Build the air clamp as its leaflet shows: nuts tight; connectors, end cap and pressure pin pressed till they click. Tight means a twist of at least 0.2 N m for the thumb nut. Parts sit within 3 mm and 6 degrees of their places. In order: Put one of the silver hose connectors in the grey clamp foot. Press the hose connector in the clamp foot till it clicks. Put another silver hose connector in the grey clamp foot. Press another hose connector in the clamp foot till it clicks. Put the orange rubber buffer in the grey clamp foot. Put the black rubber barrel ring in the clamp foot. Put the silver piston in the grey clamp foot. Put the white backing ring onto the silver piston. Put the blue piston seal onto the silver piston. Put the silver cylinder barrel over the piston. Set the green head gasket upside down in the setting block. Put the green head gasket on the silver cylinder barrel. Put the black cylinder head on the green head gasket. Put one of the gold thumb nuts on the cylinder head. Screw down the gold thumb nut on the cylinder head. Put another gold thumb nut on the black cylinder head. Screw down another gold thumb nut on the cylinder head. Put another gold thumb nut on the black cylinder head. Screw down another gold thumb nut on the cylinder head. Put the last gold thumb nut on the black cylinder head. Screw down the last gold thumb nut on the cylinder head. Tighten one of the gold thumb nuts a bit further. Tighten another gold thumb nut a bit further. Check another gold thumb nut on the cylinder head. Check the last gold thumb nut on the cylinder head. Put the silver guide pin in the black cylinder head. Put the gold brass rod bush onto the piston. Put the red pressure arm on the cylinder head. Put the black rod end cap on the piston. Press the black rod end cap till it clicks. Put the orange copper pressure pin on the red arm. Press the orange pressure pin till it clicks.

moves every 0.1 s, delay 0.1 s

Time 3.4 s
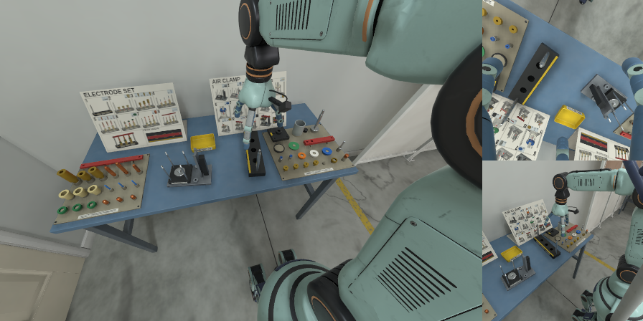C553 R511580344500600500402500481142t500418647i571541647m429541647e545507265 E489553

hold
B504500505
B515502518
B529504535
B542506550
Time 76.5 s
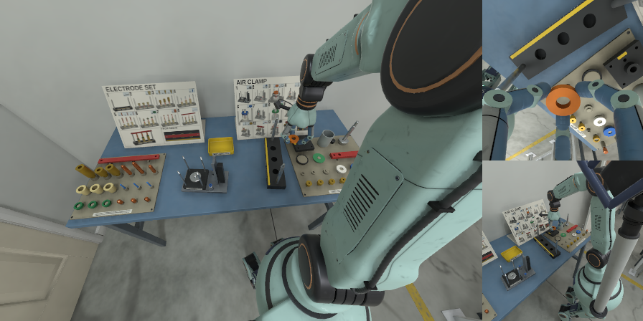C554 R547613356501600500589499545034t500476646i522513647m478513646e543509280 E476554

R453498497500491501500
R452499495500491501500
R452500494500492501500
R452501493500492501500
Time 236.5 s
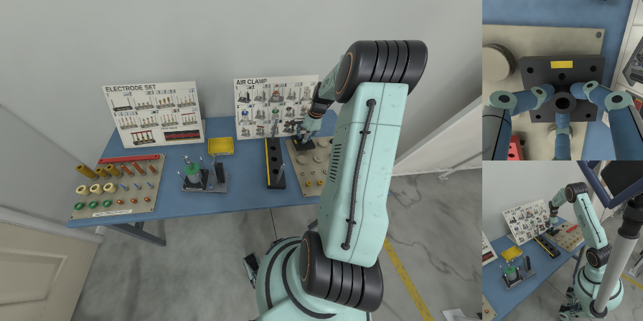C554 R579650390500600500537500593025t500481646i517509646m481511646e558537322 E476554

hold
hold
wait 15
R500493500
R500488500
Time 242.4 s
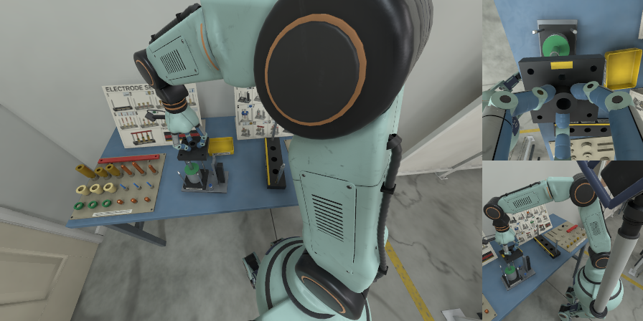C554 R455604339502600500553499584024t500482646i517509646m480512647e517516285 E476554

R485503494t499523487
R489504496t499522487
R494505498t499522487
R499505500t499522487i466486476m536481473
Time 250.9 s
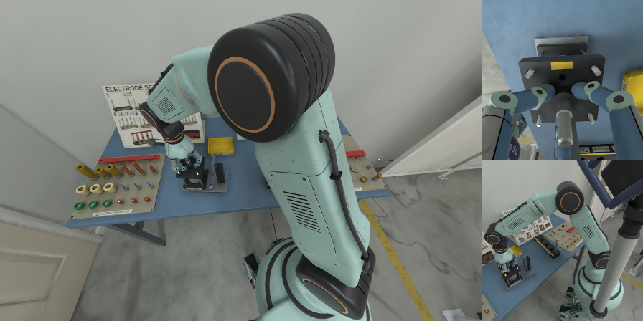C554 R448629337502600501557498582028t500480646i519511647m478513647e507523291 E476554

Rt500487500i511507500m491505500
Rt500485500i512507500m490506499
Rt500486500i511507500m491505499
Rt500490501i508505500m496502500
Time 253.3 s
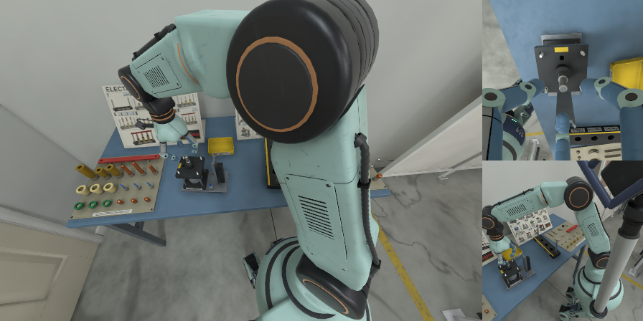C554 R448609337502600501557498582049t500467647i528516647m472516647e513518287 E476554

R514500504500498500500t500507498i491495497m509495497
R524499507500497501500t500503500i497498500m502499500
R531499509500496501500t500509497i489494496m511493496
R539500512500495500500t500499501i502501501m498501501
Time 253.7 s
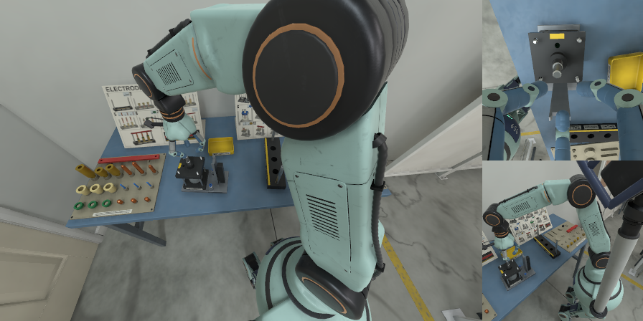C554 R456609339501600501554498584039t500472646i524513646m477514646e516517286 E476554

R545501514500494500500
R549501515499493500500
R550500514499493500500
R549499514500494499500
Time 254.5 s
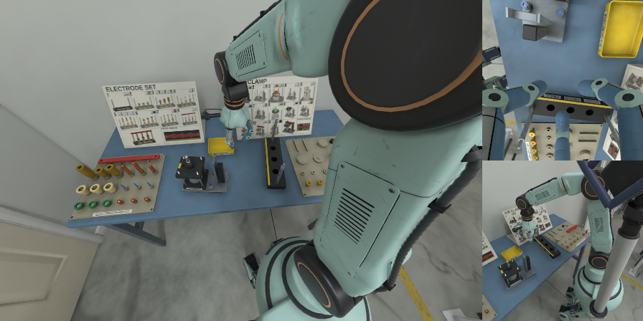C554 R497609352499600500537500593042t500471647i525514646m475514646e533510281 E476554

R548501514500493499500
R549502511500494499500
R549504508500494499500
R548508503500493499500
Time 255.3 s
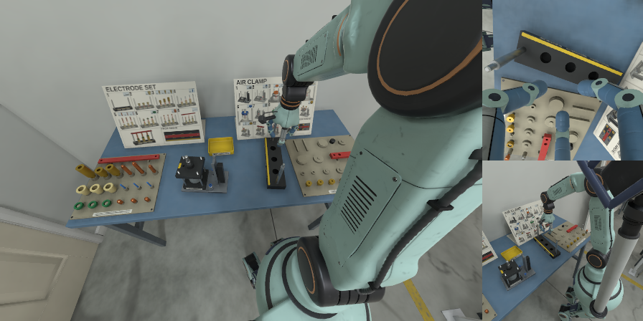C554 R539615357499600500515500599042t500471647i525514646m475514646e541510281 E476554

R547516495500492499500
R545517493500491499500
R542518488500491499500
R533520480500493499500
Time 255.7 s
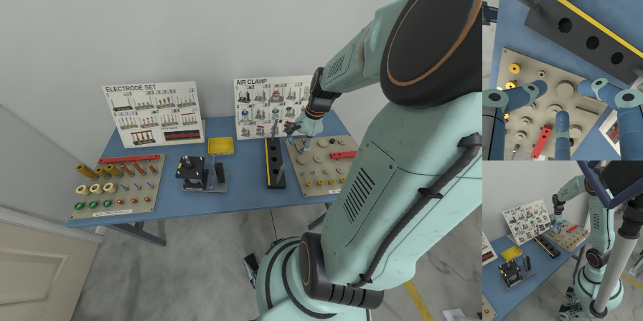C554 R560622354499600500502500600042t500471647i525514646m475514646e545510284 E476554

R524523472500496499500
R515525467500497499500
R510527466500497500500
R508526468500497500500
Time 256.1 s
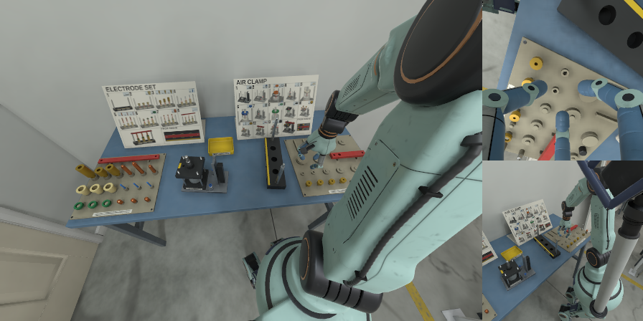C554 R569632342500600500495500600042t500471647i525514646m475514646e548510283 E476554

R508525471500497499500
R506525479
R504526488
R501524496
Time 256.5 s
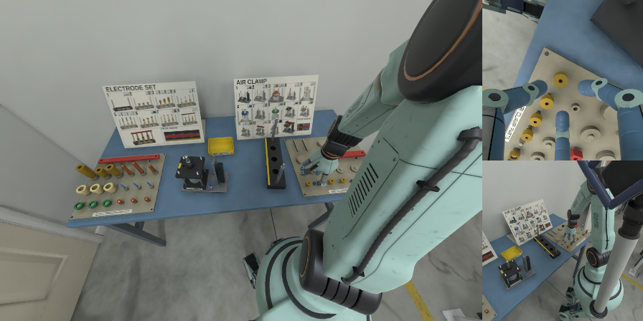C554 R573644331500600500492500600042t500471647i525514646m475514646e550510284 E476554

R500522499
R500519501
R500515501
R500511501
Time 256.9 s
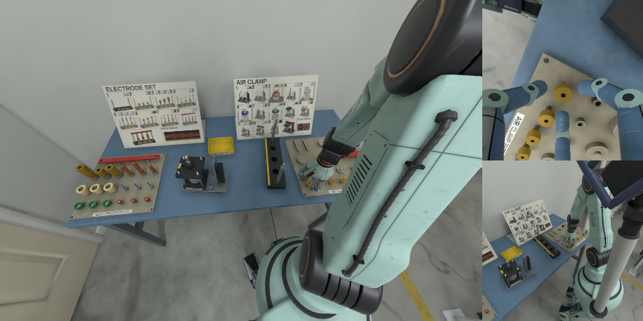C554 R573653331500600500492500600042t500471647i525514646m475514646e553514293 E476554

R500508500
R500504499
R500501499
R500500500
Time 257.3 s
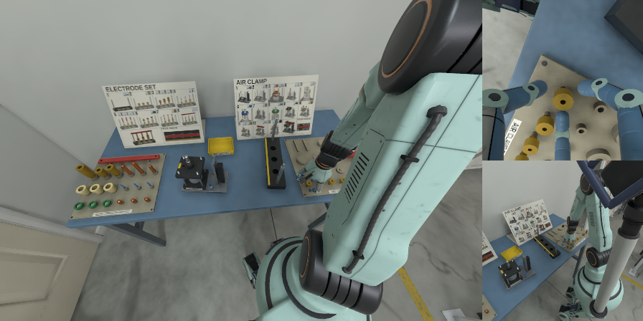C554 R573656330500600500492500600042t500471647i525514646m475514646e554516296 E476554

hold
Rt500505500i496498500m504498500
hold
Rt500505500m504498500
R499500500t500505500i496498500m504498500
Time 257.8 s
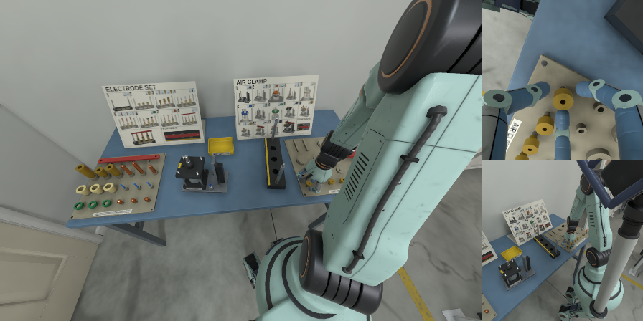C554 R573656331500600500492500600034t500475647i522513646m478513646e554516296 E476554

Rt500505500m504498500
Rt500505500i496498500m504498500
Rt500505500i496498500m504498500
Rt500505500i496498500m504497500
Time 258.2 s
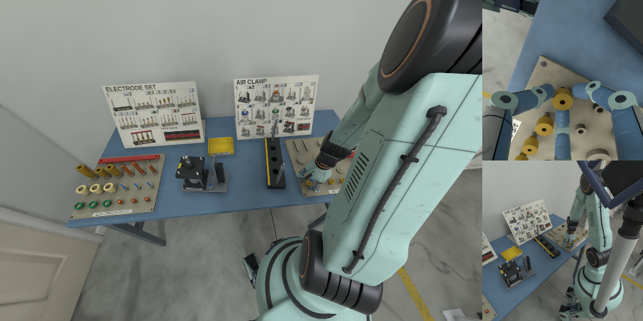C554 R572656331500600500492500600025t500481647i519511646m482511647e554516296 E476554

Rt500500499i496498500m499500500
Rt500502499i500499500m501499499
Rt500508496i493496496m509494495
Rt500513495i487493493m516490492
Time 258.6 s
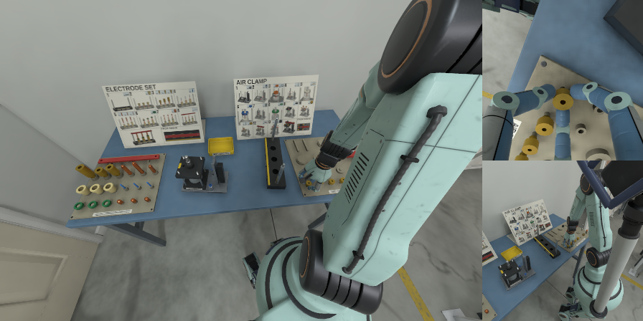C554 R572656331500600500492500600022t500482647i517510647m482511647e554516296 E476554

Rt500513495i486492493m516490492
hold
Rt500511495
hold
Ri486493493
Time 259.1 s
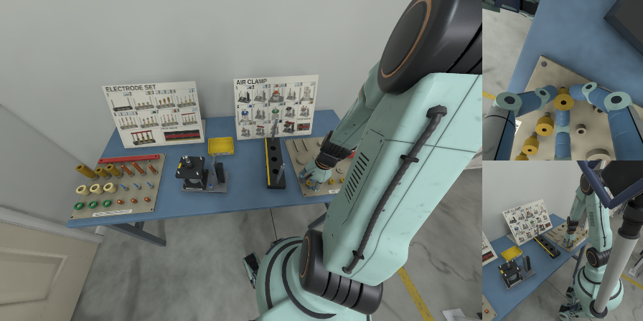C554 R572656331500600500492500600019t500484647i516509646m484510646e554516296 E476554

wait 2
R500498500
R500496500
R500494500
R501492500
R501490500
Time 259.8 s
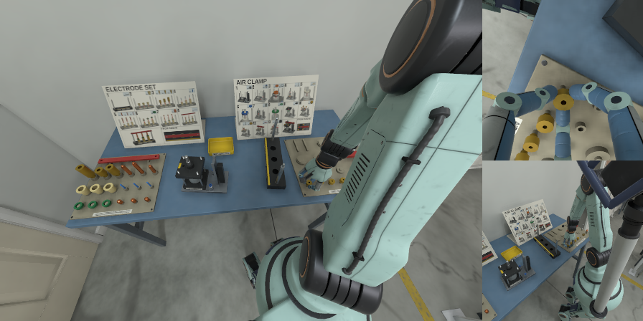C554 R573654330500600500492500600019t500484647i516509646m484510646e553514294 E476554

R500486500
R500480500
R500474501i486494493
R498469506
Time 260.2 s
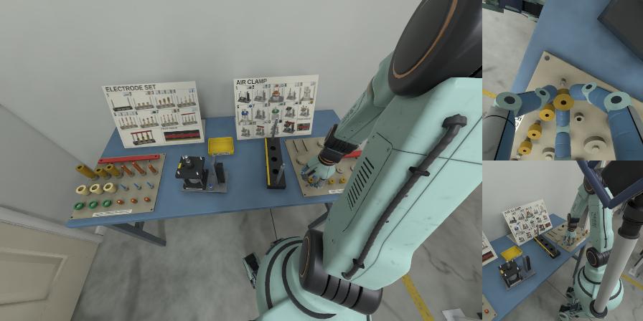C554 R573647330500600500492500600019t500484647i516509646m484510646e550511286 E476554

R495466514t500512494i485494492m516490492
R493469526t500513493i483492490m518489490
R491474535t500515492i481491489m520488488
R489476540m521488487
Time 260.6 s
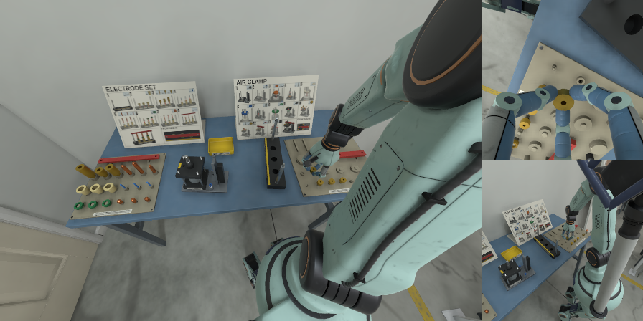C554 R571634337500600500492500600019t500485646i515509646m483510647e548509281 E476554

R487474541t500512494i484492491m519489489
R479477532500501501500t500510495i485493492m517490491
R470480522500502501500t500512494i483492491m519489489
R462481513500503500500t500514493i481491490m521488488
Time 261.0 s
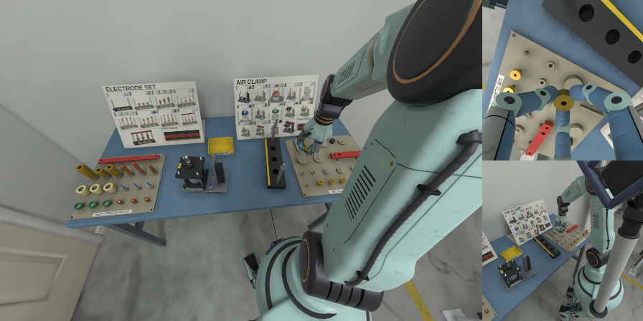C554 R564623353500600499492501600019t500485646i515509646m483510647e546510284 E476554

R457482507500504500500t500512494i483493491m519490489
R455485504500504501500t500514493i481492490m521489488
R454487505501504501500t500515493i481491489m522488487
R454488505501505501500
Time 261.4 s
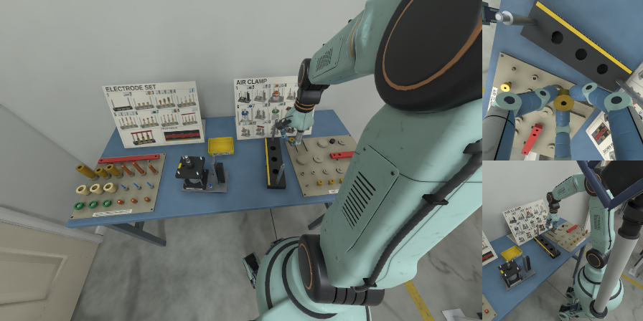C554 R546616357501600499498501600019t500485646i515509646m483510647e543510282 E476554

R455489503500505501500t500514493i480491489
R454491501500504501500
R455494499500503501500
R456496493500503501500
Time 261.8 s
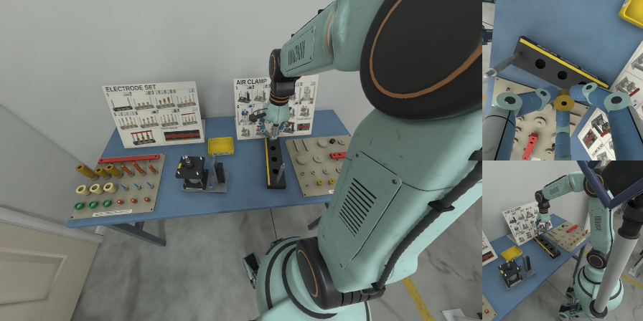C554 R526611358501600500505500600018t500485646i515509646m483510647e539510281 E476554

R456497487500503501500
R456498484500502501500
R455498484500502501500
R454498484499502501500
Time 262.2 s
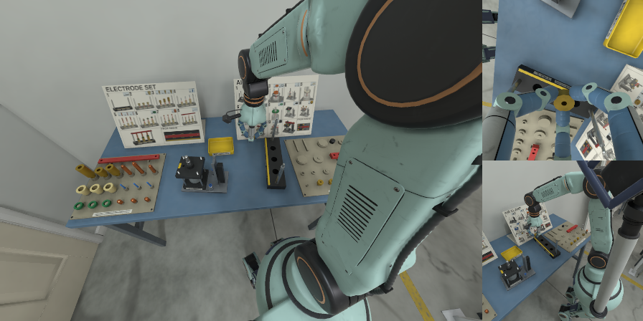C554 R506609354500600500509500600018t500485646i515509646m483510647e536510280 E476554

R453498484499502501500
R453498483500502501500
R453497482500503500500
R453497482
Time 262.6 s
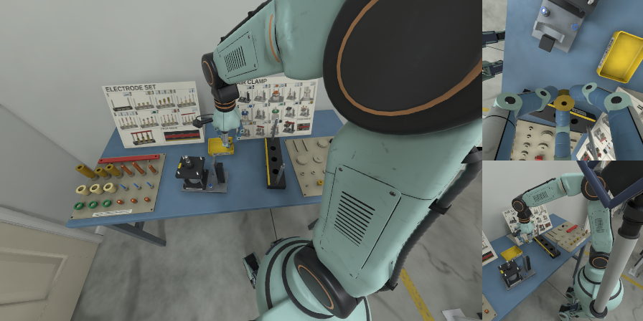C554 R486608346500600500512500599018t500485646i515509646m483510647e531511281 E476554

R453499483500502501500
R454500484500502501500
R455500485499502501500i480492488m522489487
R457500484499502501500
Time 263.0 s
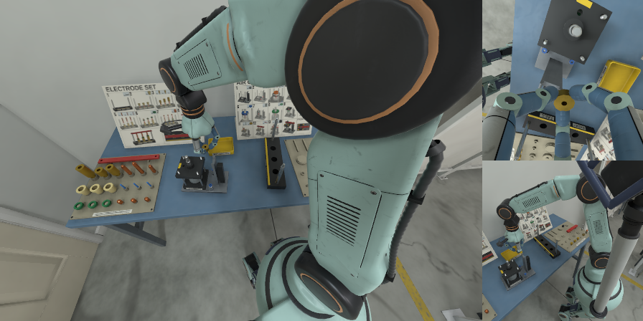C554 R465608338501600500516500599018t500485646i515509646m483510647e523513283 E476554

R459500483500502501500
R462500484500502501500
R467502487500502501500t499511494i483494491m520491489
R476508491500502501500t499509496i485495493m518492491
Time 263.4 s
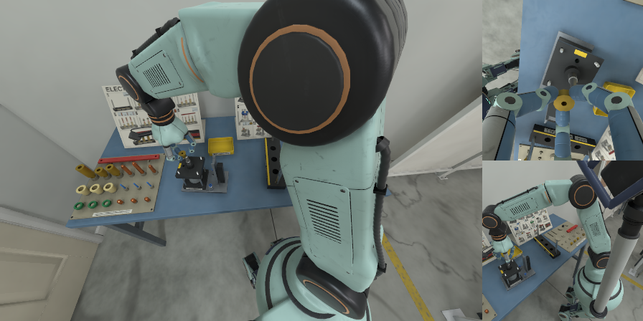C554 R445608330500600500519500598018t500485646i515509645m483510647e512518284 E476554

R486513494t499508496i485496493m517492491
R493518497m518491490
R498521499t499508496
R500519500t499508496
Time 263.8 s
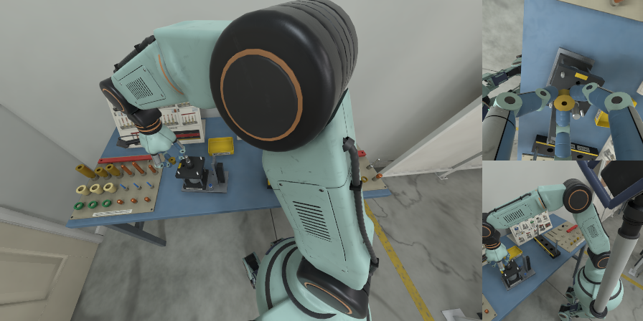C554 R440613328500600500521500598019t500485646i515510646m483510647e509520285 E476554

R501514501t499508496
R501511500
R500508499
R499504499
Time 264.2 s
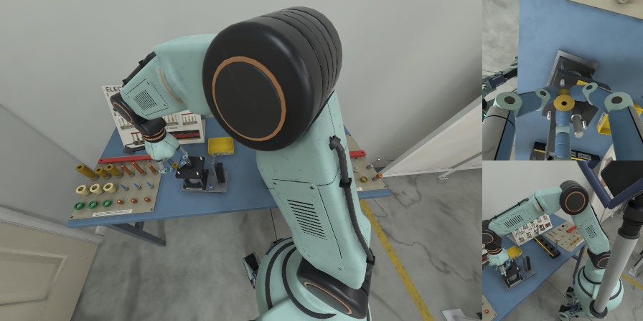C554 R440620328500600500521500598019t500485646i515509646m483510647e507521287 E476554

hold
hold
Rt499508497m519492490
hold
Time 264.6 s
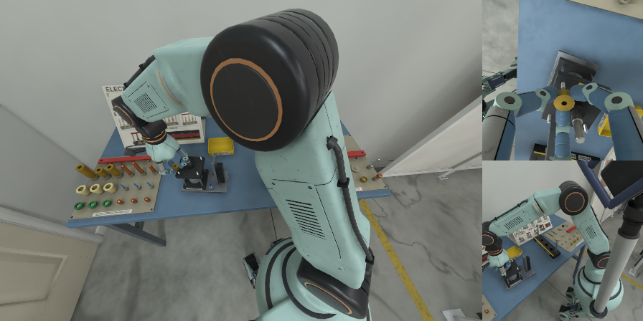C554 R439621328500600500521500598019t500485646i515509646m483510647e507521287 E476554

R500501500
R500503499500500499500
R499503499501500498500
R499503499501500498500
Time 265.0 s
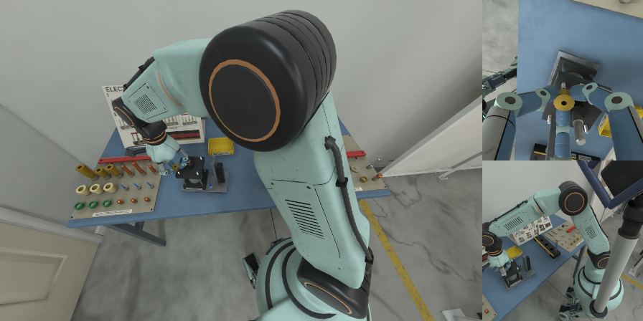C554 R439622328501600500520500598019t500485646i515509646m483510647e506522287 E476554

R499504499
R499504499500500499500
R500503500
R500502500
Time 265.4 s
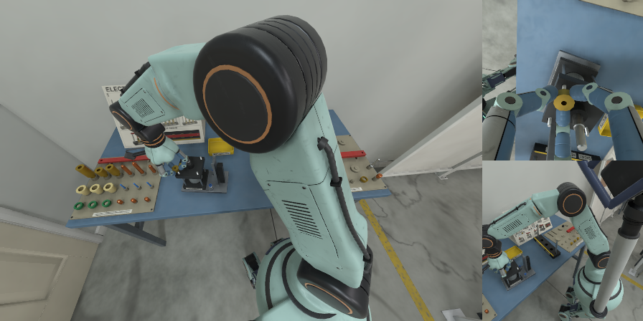C554 R439623328503600501520499598019t500485646i515509646m483510647e504523287 E476554

R500501500
hold
Rt499508496m520492489
hold
hold
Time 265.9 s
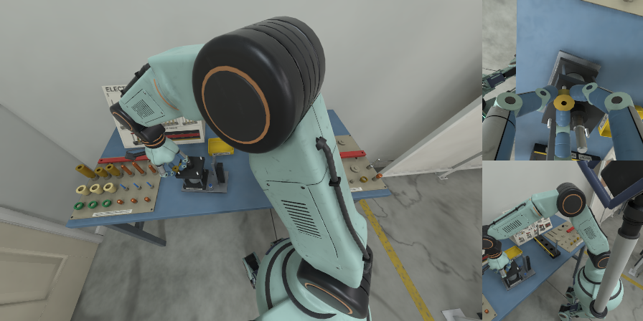C554 R439624328503600501520499598019t500485646i515510646m484510646e504523287 E476554

R500500500
R501501500
R501502500
hold
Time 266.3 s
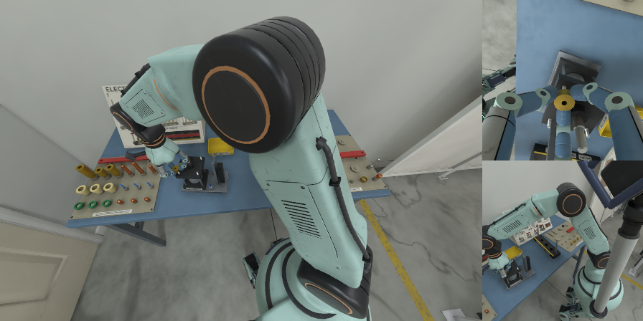C554 R439624328503600501520499598019t500485646i516510646m484511646e504523287 E476554

R500502501
R500503501
R500502501
R501501501
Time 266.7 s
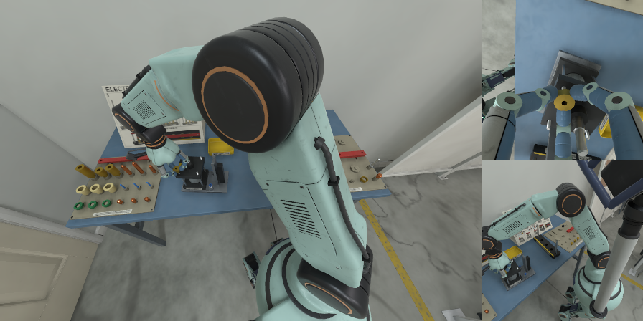C554 R439625328503600501520499598019t500485646i516510646m484511646e504523288 E476554

hold
R500500501
hold
hold
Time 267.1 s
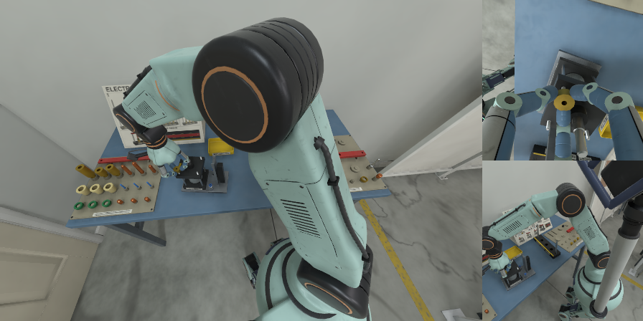C554 R439625328503600501520499598019t500485646i515510646m484511646e504523288 E476554

R499500500
R499501499t499507497m520491489
hold
R500502499
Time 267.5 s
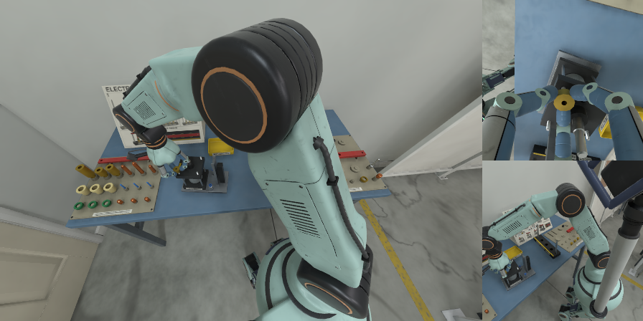C554 R439625328503600501520499598019t500485646i515510646m484511646e504523288 E476554

R500503499
hold
R500501500
hold
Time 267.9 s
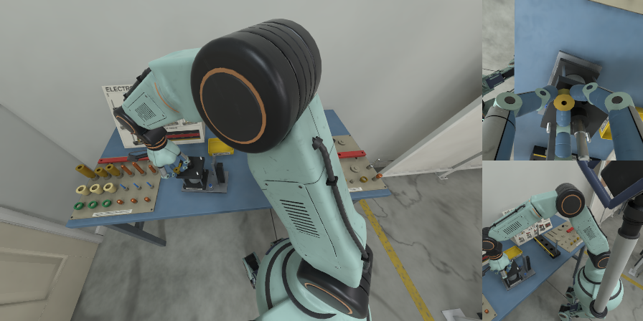C554 R439626328503600501520499598019t500485646i515510646m484511646e504523288 E476554

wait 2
R500501500
R500502500
R500503500
R500503500
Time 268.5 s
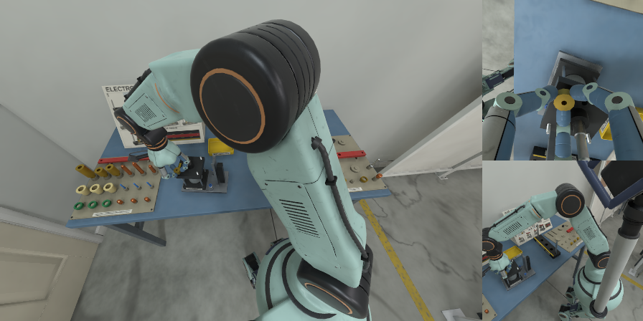C554 R439627328503600501520499598019t500485646i515510646m484511646e504523288 E476554

Rt499508496i483496492m519491489
R500502499t499510495i481495490m522489487
Rt499511495i479494489m523488486
Rt499512494i478493488
Rt499512495m523489487
Rt499511495
R500502500500501499500
R499502500500507499500
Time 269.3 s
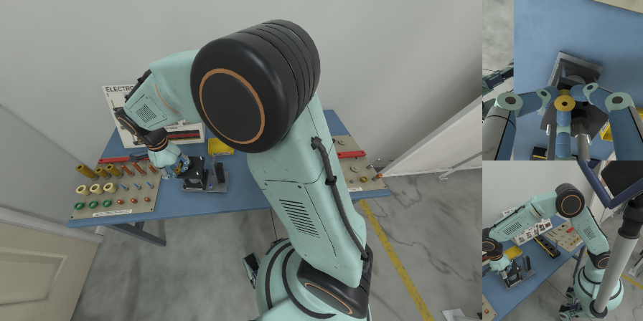C554 R439627328503600501521499598018t500486646i515510646m484511646e504523288 E476554

R499502500500514500500
R499502500500517500500
R499502500500518500500
R499502500500518500500
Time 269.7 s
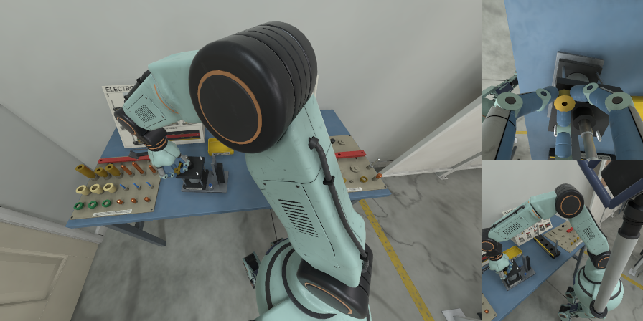C554 R439627328503600500540498592018t500486646i515510645m484511646e503524288 E476554

R499502500500518500500
R499502500500518500500
R499502500500518500500
R499502500500518500500
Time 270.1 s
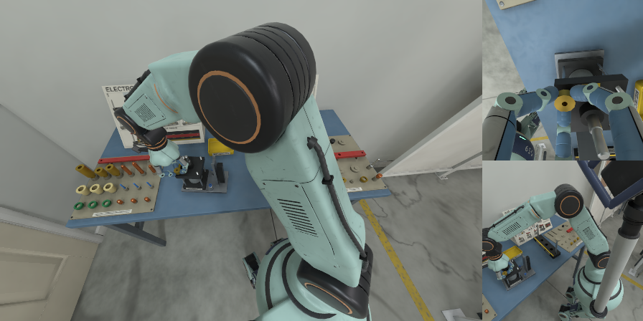C554 R439627328503600500563498578018t500486646i515510645m484511646e503524288 E476554

R499502500499517500500
R500502500499517500500
R500502500500518500500
R499502500500518500500
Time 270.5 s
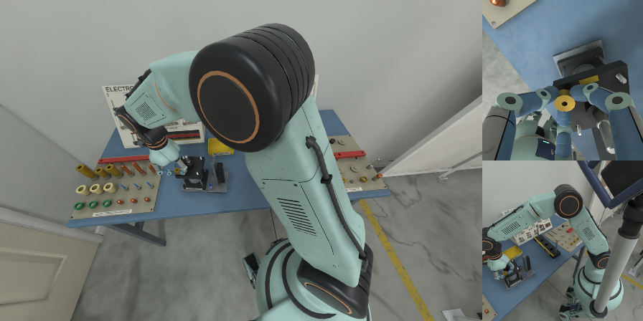C554 R439627328503600498582499557018t500486646i515510645m484511646e503524289 E476554

R499502500500518500500
R500502501500518500500
R500502501500517500500
R499502500500517500500
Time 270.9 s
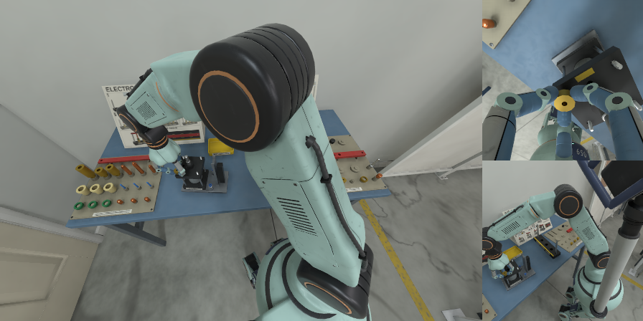C554 R439627328502600498593499536018t500486646i515510645m485512646e503524289 E476554

R499502500500517500500
R499502500500511500500t499511495m522487486
hold
hold
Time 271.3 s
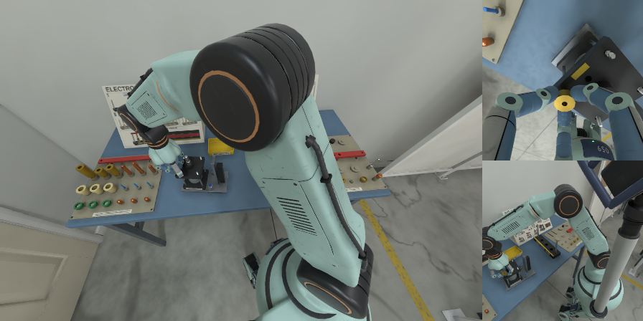C554 R439627328502600497598499518018t500486646i515510645m484512646e503524289 E476554

Rt499508496i484494492m517490490
Rt500503499i494498498m506497498
Rt500499500i501500500m499501500
Rt500497500i502502500m498501500
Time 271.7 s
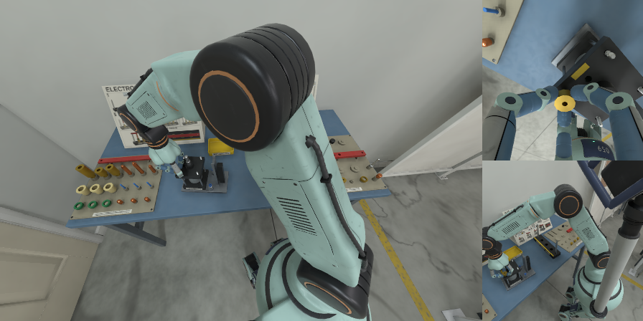C554 R439627328502600497598499518020t500485646i516511646m484512647e503524289 E476554

R500503500t500495500i503503500m496502500
Rt500489500i507504500m494502500
R500500500t500492500m494501500
Ri503500501m498499500
